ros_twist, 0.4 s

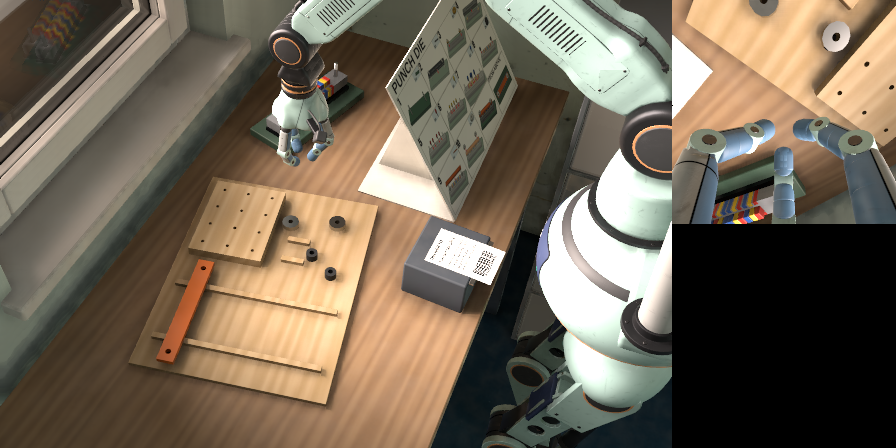R 560 -16 95, 0 0 -100, 96 29 0, 20, tips 0 -18 147, 16 9 147, -16 9 146. Base. Camera 85 963 1149, 25 -61 -75, -92 -40 1

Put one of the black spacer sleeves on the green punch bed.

twist: {linear: {x: -0.114, y: 0.230, z: -0.050}, angular: {x: 0.00, y: 0.00, z: 0.64}}
gripper: {position: 0.020}
thumb: {thumb_x: 0.000, thumb_y: 0.000, thumb_z: 0.000}
index: {index_x: 0.000, index_y: 0.000, index_z: 0.000}
middle: {middle_x: 0.000, middle_y: 0.000, middle_z: 0.000}
cmd_vel: {linear: {x: 0.000, y: 0.000}, angular: {z: 0.000}}
